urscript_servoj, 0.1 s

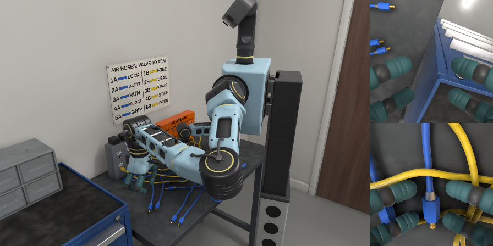R joints -3 12 -31 102 8 -93 91, 338 -117 815, 0 -1 -100, 52 -85 1, 25, tips 19 -20 109, 19 21 109, -19 19 107, -19 -21 109. L joints -39 64 33 135 69 -97 -62, 302 371 1030, 0 0 -100, 0 100 0, 34, tips 19 25 110, 19 -25 109, -19 -25 109, -19 25 110. Torso joints 831. Base. Camera -79 995 1549, 32 -87 -37, -94 -34 -2
servoj([-0.0551, 0.2017, -0.5457, 1.7802, 0.1353, -1.6317, 1.5927]) # right
rq_move(198) # right
set_thumb([0.019, -0.020, 0.109]) # right
set_index([0.019, 0.021, 0.109]) # right
set_middle([-0.019, 0.019, 0.107]) # right
set_ring([-0.019, -0.021, 0.109]) # right
servoj([-0.6873, 1.1198, 0.5731, 2.3543, 1.2088, -1.6963, -1.0792]) # left
rq_move(177) # left
set_thumb([0.019, 0.025, 0.110]) # left
set_index([0.019, -0.025, 0.109]) # left
set_middle([-0.019, -0.025, 0.109]) # left
set_ring([-0.019, 0.025, 0.110]) # left
set_torso([0.831])
set_base([0.000, 0.000, 0.0000])

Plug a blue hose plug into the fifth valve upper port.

servoj([-0.0155, 0.1720, -0.5516, 1.7269, 0.1343, -1.6226, 1.5880]) # right
set_index([0.019, 0.020, 0.109]) # right
set_middle([-0.019, 0.023, 0.111]) # right
set_ring([-0.019, -0.020, 0.108]) # right
servoj([-0.6847, 1.1231, 0.5709, 2.3517, 1.2113, -1.6956, -1.0784]) # left
rq_move(176) # left
set_thumb([0.019, 0.026, 0.110]) # left
set_middle([-0.019, -0.026, 0.110]) # left
set_ring([-0.019, 0.026, 0.110]) # left
set_base([0.000, 0.000, 0.0004])
